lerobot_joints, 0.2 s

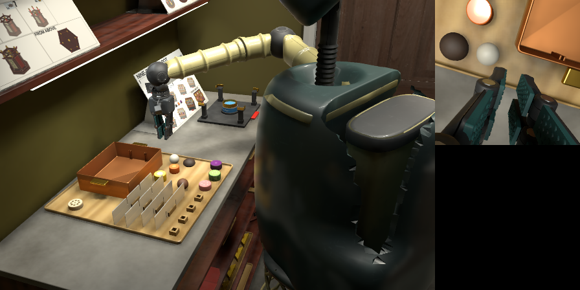R joints 99 28 80 100 -83 -83 -46, 728 4 122, 0 -1 -100, 88 47 0, 15. Torso joints 654. Base. Camera -477 794 828, 66 -58 -47, -67 -74 -3
{"j1.pos": 99.1, "j2.pos": 28.0, "j3.pos": 79.6, "j4.pos": 100.5, "j5.pos": -83.3, "j6.pos": -83.0, "j7.pos": -46.4, "grip.pos": 14, "t1.pos": 654.2, "forward.pos": 0.0, "left.pos": 0.0, "turn_left.pos": 0.0}

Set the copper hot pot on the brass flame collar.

{"j1.pos": 99.3, "j2.pos": 24.1, "j3.pos": 79.9, "j4.pos": 101.5, "j5.pos": -82.8, "j6.pos": -82.5, "j7.pos": -41.6, "grip.pos": 14, "t1.pos": 653.3, "forward.pos": 0.0, "left.pos": 0.0, "turn_left.pos": 0.0}
